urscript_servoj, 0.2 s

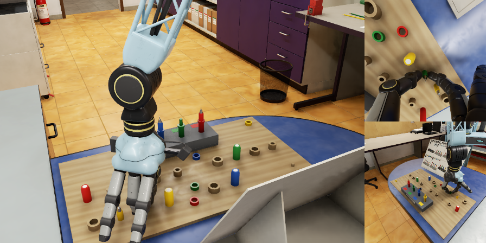R joints 28 49 22 115 -34 24 -85, 631 -89 34, -1 6 -100, -23 97 6, 12, tips 0 -19 176, 30 121 160, 0 16 178, -30 124 157. Torso joints 530. Camera 254 378 566, 44 -75 -49, -87 -49 -3
servoj([0.4958, 0.8497, 0.3846, 1.9988, -0.5901, 0.4204, -1.4779])
rq_move(235)
set_thumb([0.000, -0.019, 0.176])
set_index([0.030, 0.121, 0.160])
set_middle([0.000, 0.016, 0.178])
set_ring([-0.030, 0.124, 0.157])
set_torso([0.530])

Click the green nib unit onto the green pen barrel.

servoj([0.4970, 0.8508, 0.3856, 1.9984, -0.5894, 0.4201, -1.4791])
rq_move(255)
set_thumb([0.000, -0.015, 0.176])
set_index([0.030, 0.124, 0.157])
set_middle([0.000, 0.012, 0.178])
set_ring([-0.030, 0.125, 0.156])
